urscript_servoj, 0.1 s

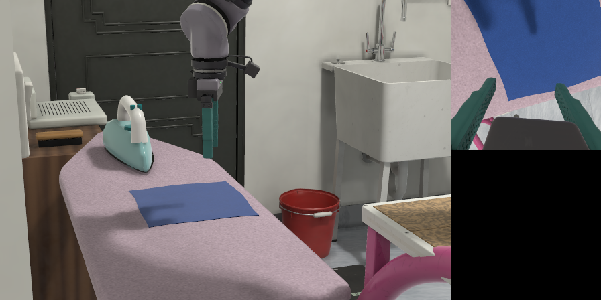R joints -32 43 14 90 -27 57 -30, 697 320 1008, -1 0 -100, 91 -41 0, 73. Camera -614 715 1384, 92 -30 -27, -31 -95 0
servoj([-0.5568, 0.7525, 0.2389, 1.5771, -0.4797, 0.9873, -0.5305])
rq_move(22)

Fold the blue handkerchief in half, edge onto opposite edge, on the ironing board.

servoj([-0.5324, 0.8637, 0.2803, 1.4540, -0.5462, 1.0084, -0.7427])
